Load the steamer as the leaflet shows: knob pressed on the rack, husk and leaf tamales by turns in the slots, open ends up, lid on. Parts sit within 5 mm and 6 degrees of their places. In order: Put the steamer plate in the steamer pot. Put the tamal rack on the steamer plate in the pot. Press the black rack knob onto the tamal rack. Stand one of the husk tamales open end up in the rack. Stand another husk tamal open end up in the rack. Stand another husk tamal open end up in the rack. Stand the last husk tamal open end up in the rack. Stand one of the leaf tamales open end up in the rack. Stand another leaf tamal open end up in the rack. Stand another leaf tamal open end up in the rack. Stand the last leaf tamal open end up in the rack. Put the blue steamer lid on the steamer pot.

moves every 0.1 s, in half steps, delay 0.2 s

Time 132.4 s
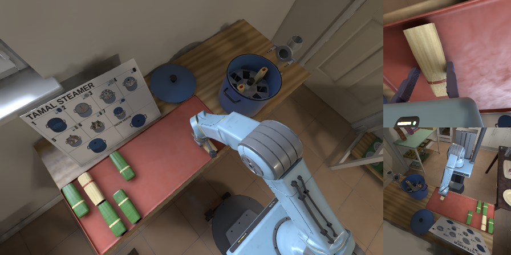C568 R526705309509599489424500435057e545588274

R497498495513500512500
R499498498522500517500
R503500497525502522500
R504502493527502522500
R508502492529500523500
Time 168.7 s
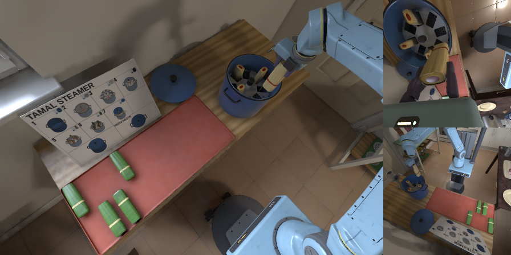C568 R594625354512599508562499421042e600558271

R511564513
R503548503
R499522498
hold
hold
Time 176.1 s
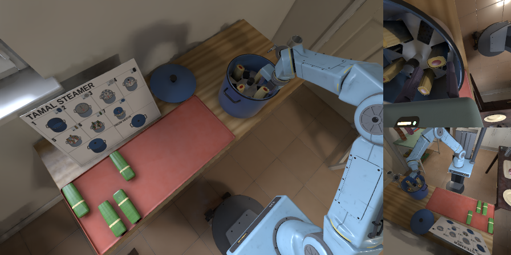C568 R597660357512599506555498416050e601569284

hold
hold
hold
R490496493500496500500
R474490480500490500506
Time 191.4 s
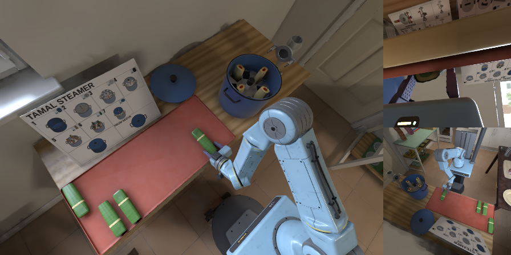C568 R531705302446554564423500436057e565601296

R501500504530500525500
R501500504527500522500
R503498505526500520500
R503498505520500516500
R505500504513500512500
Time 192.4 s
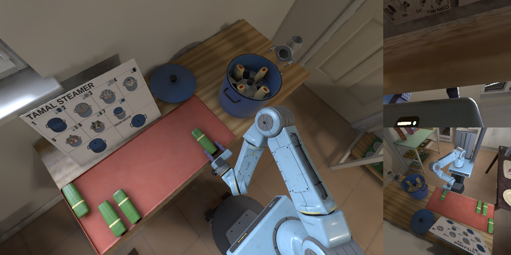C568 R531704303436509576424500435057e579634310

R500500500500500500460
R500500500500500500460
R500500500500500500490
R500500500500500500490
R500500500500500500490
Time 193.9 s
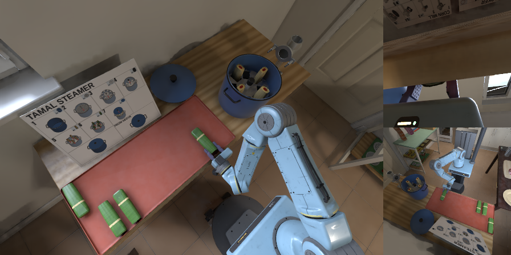C568 R531702304437519575424500435042e573623307

R490468512475500476500
R490470512475500476500
R490474512475500478500
R488472513475500478500
R487474515475500478500
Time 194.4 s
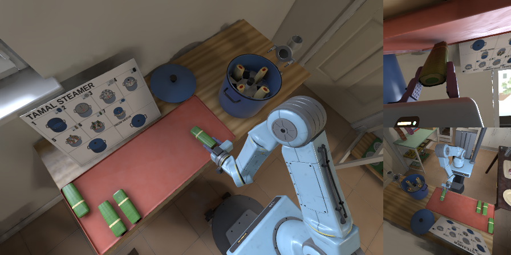C568 R529694307444549567424500435042e566589290

R487476517473500478500
R486476519473500478500
R484478518474500476500
R482480520474500476500
R481480522473502478500
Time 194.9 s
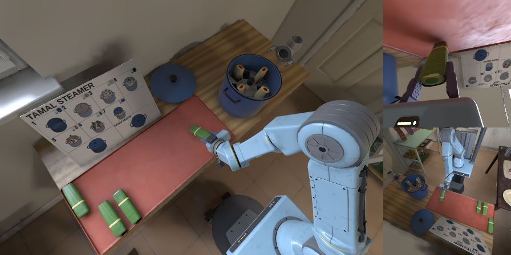C568 R525687312456574551424499435042e569571276

R483474522473502478500
R484454520475500478500
R484432518476500481500
R491420518478500481500
R494416521480500482500
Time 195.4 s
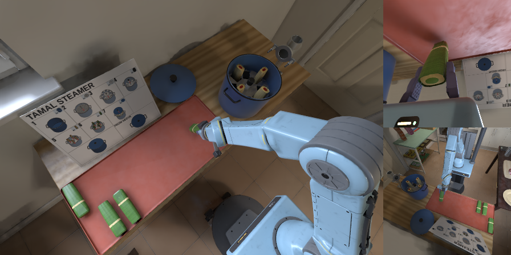C568 R520679317474591531424500435042e563566265

R500414523480500482500
R507416525479498479500
R516416532479496479500
R524420534479494479500
R536426535481490480500
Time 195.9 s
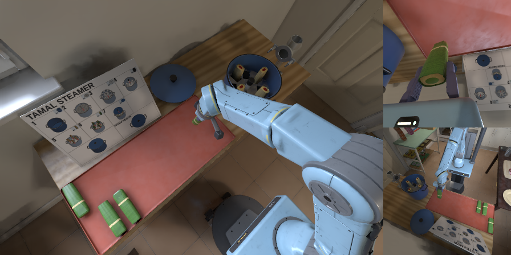C568 R520654324492599510424501434042e561563259

R547432532486488484500
R558438529493484490500
R567444527498480493500
R575450529501478496500
R578460532504478499500
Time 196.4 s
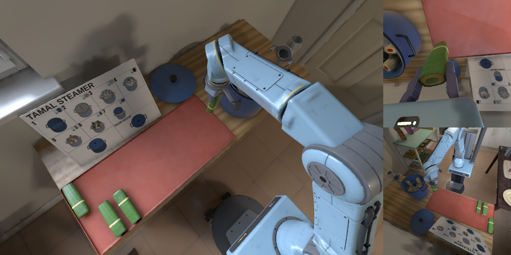C568 R531635332506600498433502426042e566563264

R583466538505476497500
R581472544505474497500
R575480552505474497500
R573488558505474497500
R568494563505476497500
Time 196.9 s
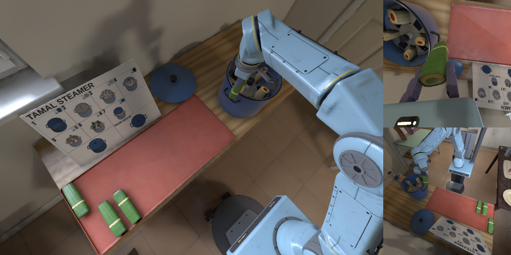C568 R553625343508600503452507413042e577560267

R561498569507476498500
R558500575507476498500
R554502580505476495500
R549502583505478495500
R543504583505480497500
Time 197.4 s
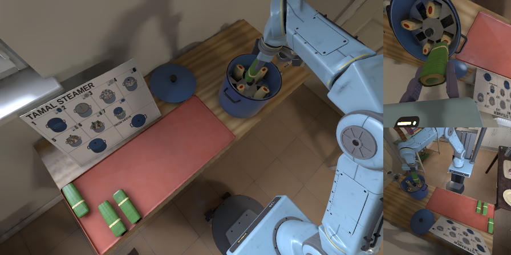C568 R570624361509599510473512404042e584567279

R541508582505482497500
R536522579503486497500
R526546563501492498500
R515560544498496499500
R508552523496498501500
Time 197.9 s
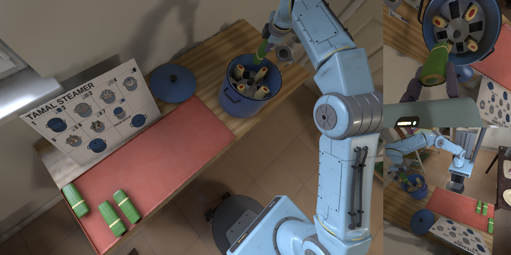C568 R581626382511598514489515402042e588583294

R502536509
R499516502
R500502500500500500500
hold
hold
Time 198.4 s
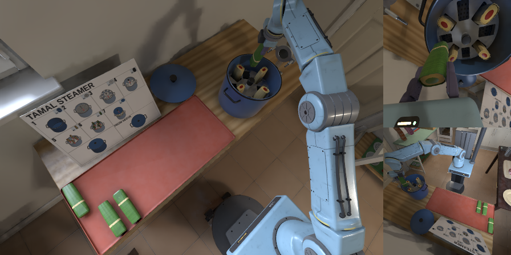C568 R583638388510599512491513401042e589594301

R498504499500502500500
R498512499
R500526500498506501500
R500536500495508503500
R499544502495510503500
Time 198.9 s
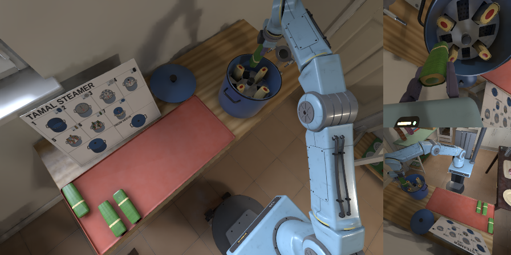C568 R583639388510599512491512401042e589594301

R499544502496510501500
R500542500496510501500
R499538502498508501500
R499528502498506501500
R498516501
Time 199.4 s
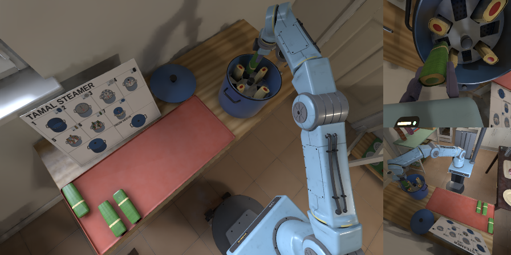C568 R582651388509599506481508402042e589601304

R500508500500502500500
hold
hold
hold
hold
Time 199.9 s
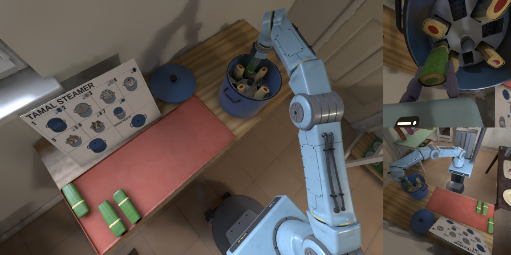C568 R582655388509599505478507403042e589602305

R498500499
R498504499
R498508499
R500508500
R499508502
R499510502498500499500
R499512502
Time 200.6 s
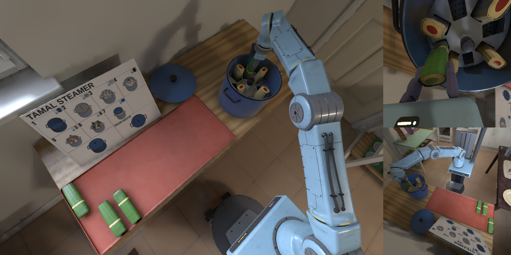C568 R582657388509599505478507403042e589602305

R501510502
R502508501
R500510500
R499510502
R499510502
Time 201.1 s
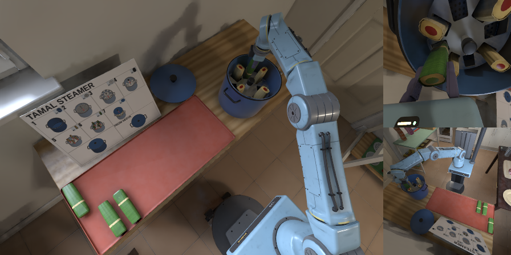C568 R582660389509600504478506403042e589604306

R501510502498500501500
R500510500
R500510500
R500508500
R499510502
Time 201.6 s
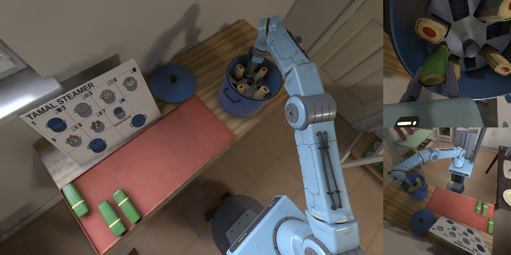C568 R582663389508600502478504402042e589607307

R499510502
R499510502498500499500
R500510500
R499510502
R500508500
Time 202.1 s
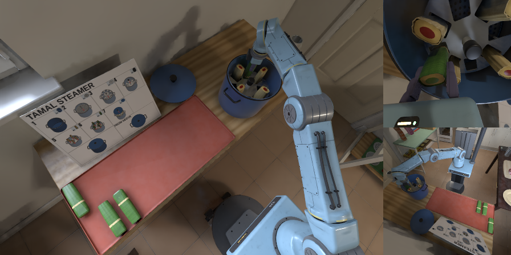C568 R582666389509600502478503402042e589609308

R500510500
R500510500498500499500
R499508502
R501510502
R501510502
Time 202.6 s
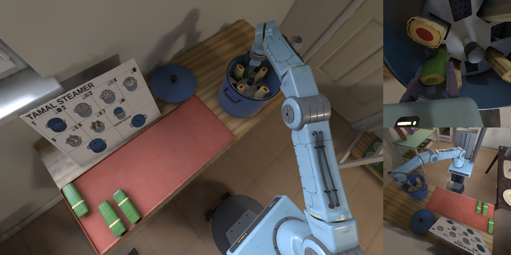C568 R582668389509600501478503402042e589611308

R500510500
R498510499
R498510499
R499510502
R499510502
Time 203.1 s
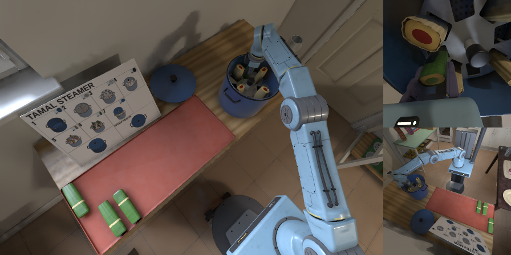C568 R582672390509600501478503402042e589613309

R500508500
R501508498
R502508501
R500500500
hold
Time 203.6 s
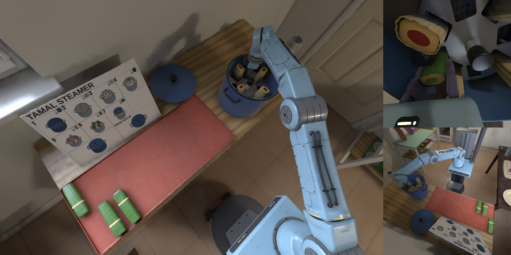C568 R582673390509600501478503402042e589613309

hold
hold
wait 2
R500500500498500501514
R500502500498500501504
R502502501500500500500
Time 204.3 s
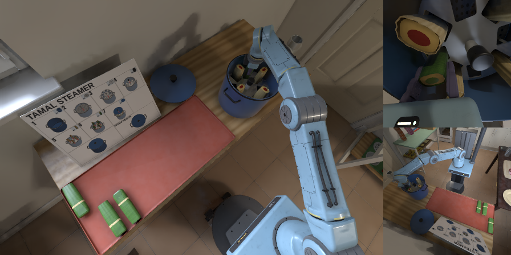C568 R582673390509600501478503402042e589613309

hold
hold
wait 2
R500492500
R500482500
R500466500
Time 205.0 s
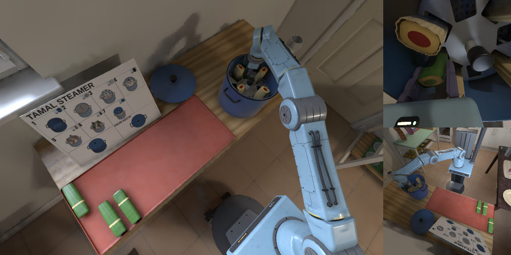C568 R582673390508600500478502402046e589614309

R500452500
R500446500
R500450500
R500464500
R501478498
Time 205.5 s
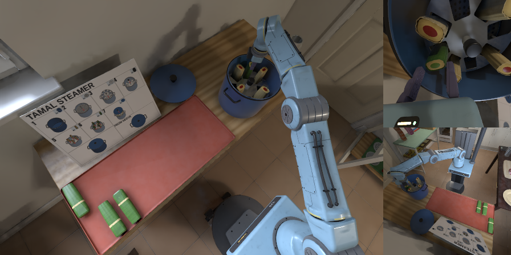C568 R582661390509600500478502402046e589613309

R501490498
R500496500
hold
R500500500
R499498498500500500503
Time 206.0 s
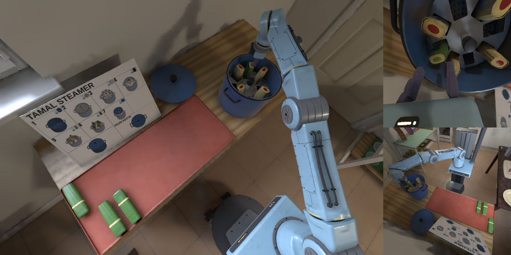C568 R582658390508600500478502402046e590613309

R491496487500496500500
R482494474498490499505
R471488456498482499500
R466486445498478501500
R460482435498476501500
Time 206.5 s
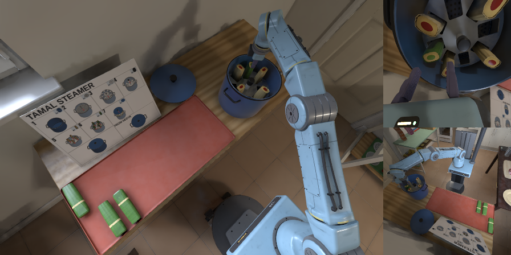C568 R578657384509600500486501401054e587601304

R454482429498472499500
R452484426498470499500
R450486426500470500503
R450488426500470500500
R450490428500470500500
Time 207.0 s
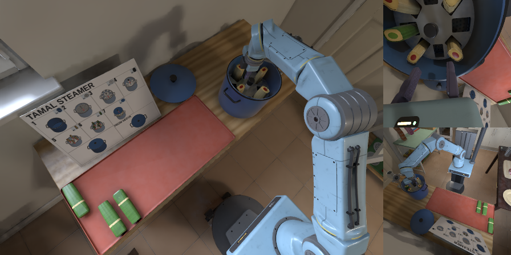C568 R568653367508600500509500400054e584582292

R448492425500470500500
R448496425498470499500
R448498425498470499500
R446500427500470500500
R448502427500470500500
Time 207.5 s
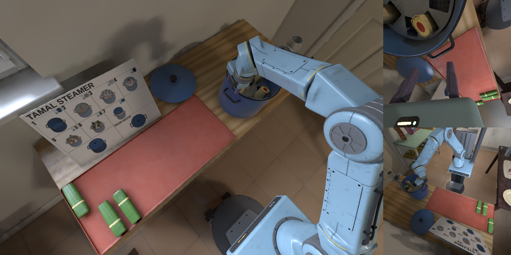C568 R552651345508600503540499408057e580566276

R447508429500470500500
R447514429500470500500
R445520430500470500500
R442526432501470498500
R442528434501470498500
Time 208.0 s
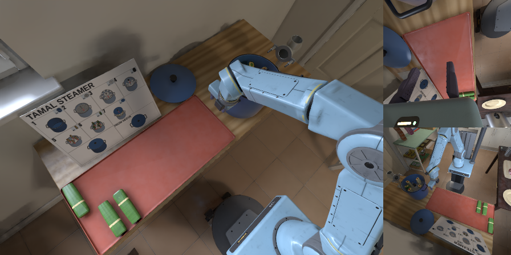C568 R540653327507600505562500421057e577561268

R443530436500472500500
R445534437500472500500
R445536439500472500500
R441534438500470500500
R440532439502470501500
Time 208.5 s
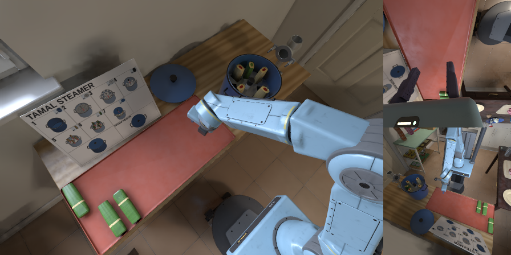C568 R523662308506600508583500444057e568561262

R440530439502472499500
R438530439501470498500
R438530441500470500500
R442532442502472501500
R438532441502470501500
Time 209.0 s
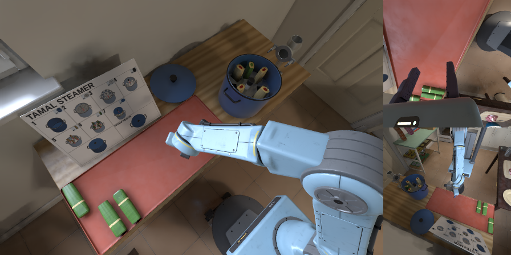C568 R508670293505599510594499466057e560564259

R438532441500470500500
R435530442500470500500e450526478
R436532440502470501500e449528475
R435532442502470501500
R436532447502470501500
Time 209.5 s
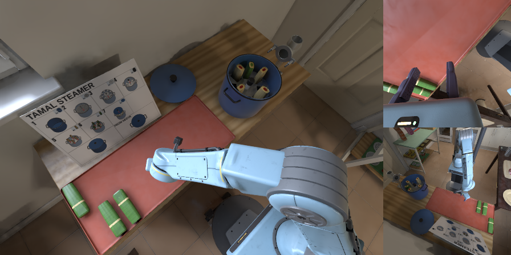C568 R491679277501599512600499494057e548570255

R432530446502470501500
R433530444500470500500
R432530446499470502500
R430528447501470502500
R428526444502470501500
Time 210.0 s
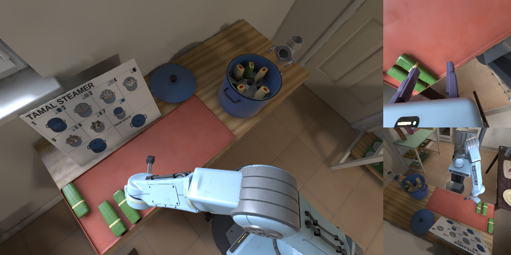C568 R471688261497599513597499525057e532582249

R430524447500470500500
R430522447500470500500
R428518446501470502500
R426516446499468502500
R436514455500472500500
